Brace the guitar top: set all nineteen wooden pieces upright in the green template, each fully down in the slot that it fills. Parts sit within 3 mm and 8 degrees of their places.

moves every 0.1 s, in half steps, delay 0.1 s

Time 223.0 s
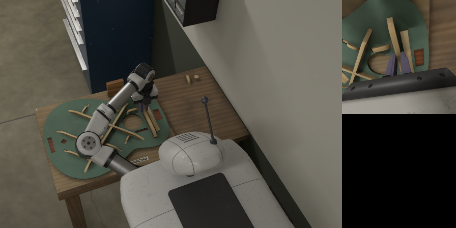C552 R494846529500600500592500539011e445810456

R500506500
hold
R500502500
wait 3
R500500500500498500500
hold
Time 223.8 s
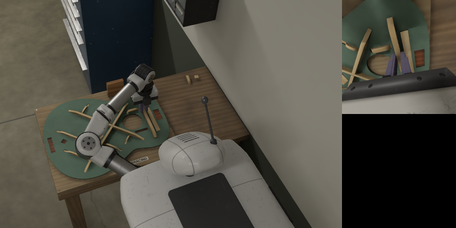C552 R494847529500600500592500539011e445810456

hold
R500502500
R500504500
hold
R500502500
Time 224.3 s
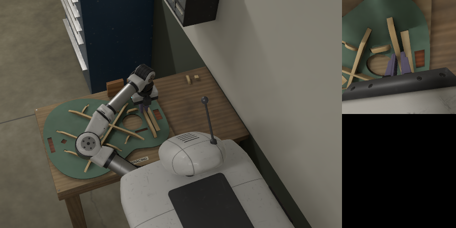C552 R494848529500600500592500539011e445810456

R500502500
R500502500
R500502500
R500504500
hold
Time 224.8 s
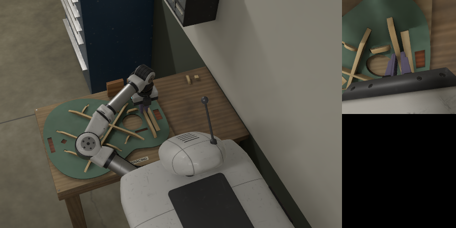C552 R494849529500600500592500539011e444811456

R500502500
R500502498
hold
R500502500
R500504500
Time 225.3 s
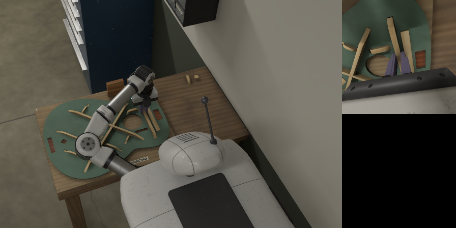C552 R494849529500600500592500539011e444811455

hold
R500504500500500500500
hold
R500500500
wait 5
R500500500500500500514
R500500500500500500507
hold
hold
hold
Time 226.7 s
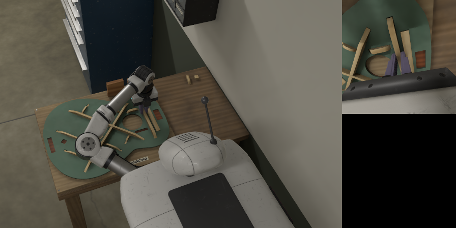C552 R494849529500600500592500539020e444811455

hold
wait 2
R500492500
R502484502
R506472506
R511468514502502500500
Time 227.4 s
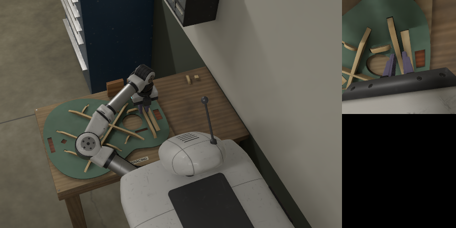C552 R494847529500600500592500539018e445809456

R527474529504504502500
R540486546506504504500
R553496560508504504500
R559498569510506504506
R561500571512506505500
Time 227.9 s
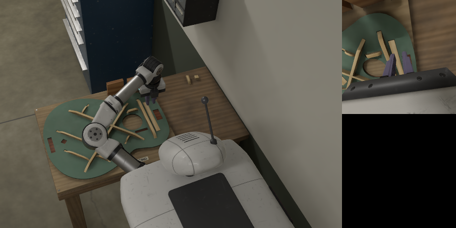C552 R504842540498600505593500536018e454805469

R559500571512506503500
R561500573512506503500
R563498573512506505500
R563498571512506505500
R561500571512506503500
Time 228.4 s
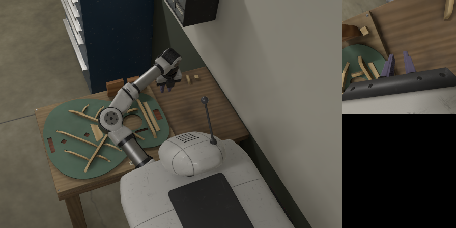C552 R521842559495599515595501531024e468803484

R561502571512506503500
R561502573512506503500
R561500571512506503500
R559500569512506503500
R551506560510506502500
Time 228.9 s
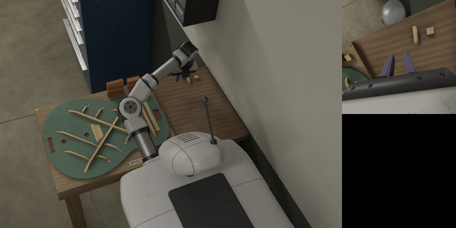C552 R538842578493597525597500526024e486804497

R542514552508504502500
R527524533506502502500
R515530517
R506524506
R502516502
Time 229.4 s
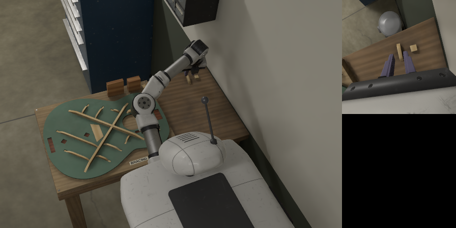C552 R546848587492595529597500523024e493807502

R500508500
hold
hold
hold
R500502500
R498506502502502500500
